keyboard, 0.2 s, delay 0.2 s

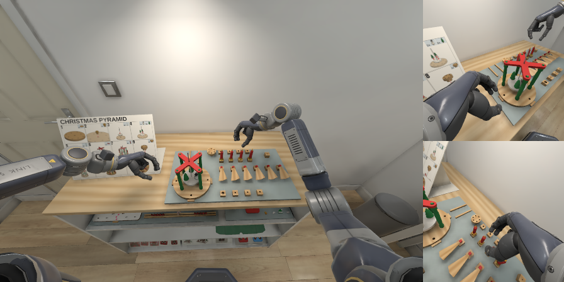R 134 437 481, -25 96 -12, -45 -1 89, 32, tips 15 23 124, 24 70 125, 6 71 125, -10 40 66, -21 39 60. L -237 474 336, 55 82 -15, -27 0 -96, 31, tips 15 -24 124, 24 -70 125, 6 -70 125, -10 -40 66, -21 -39 60. Base. Camera 616, 0 67 74, 100 0 0

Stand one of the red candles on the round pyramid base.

R> d23 f13 w5 k1 e2 j1 L> x1
